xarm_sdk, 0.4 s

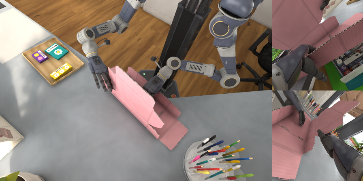R 511 -103 821, 25 26 -93, 20 93 31, 26, tips 56 104 74, 22 134 107, 6 155 99, -17 145 98, -40 123 85. L 376 92 750, 27 -2 -96, -96 8 -27, 96, tips 15 12 123, 21 -106 124, 4 -106 126, -12 -106 121, -28 -103 103. Base. Camera 808 282 1554, -45 -26 -86, -65 75 11
right.set_servo_cartesian([510.8, -103.4, 821.1, 161.5, 10.5, 164.1])
right.set_gripper_position(230)
right.move_thumb(55.5, 103.7, 74.4)
right.move_index(22.5, 133.9, 107.4)
right.move_middle(5.9, 155.5, 99.3)
right.move_ring(-17.2, 144.6, 97.6)
right.move_little(-39.8, 122.8, 85.3)
left.set_servo_cartesian([375.5, 92.2, 750.0, -164.4, 0.2, -94.5])
left.set_gripper_position(850)
left.move_thumb(15.3, 12.0, 123.1)
left.move_index(21.3, -106.4, 123.7)
left.move_middle(4.4, -106.2, 125.5)
left.move_ring(-12.1, -106.4, 121.3)
left.move_little(-28.1, -103.2, 102.9)
base.move(0.0, 0.0, 0.0)

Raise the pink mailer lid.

right.set_servo_cartesian([511.5, -103.2, 820.2, 161.5, 10.6, 164.3])
right.set_gripper_position(264)
right.move_thumb(68.5, 92.7, 80.4)
right.move_index(22.5, 128.9, 111.4)
right.move_middle(5.9, 151.5, 103.3)
right.move_ring(-17.2, 143.6, 98.6)
right.move_little(-39.9, 122.2, 85.8)
left.set_servo_cartesian([373.3, 93.4, 739.0, -167.2, 0.1, -94.6])
left.set_gripper_position(781)
left.move_thumb(14.3, 12.0, 123.1)
left.move_index(21.2, -106.4, 123.7)
left.move_middle(4.2, -91.1, 127.9)
left.move_ring(-12.3, -106.1, 121.5)
left.move_little(-28.1, -104.2, 102.5)
base.move(-0.1, 0.1, 0.0)
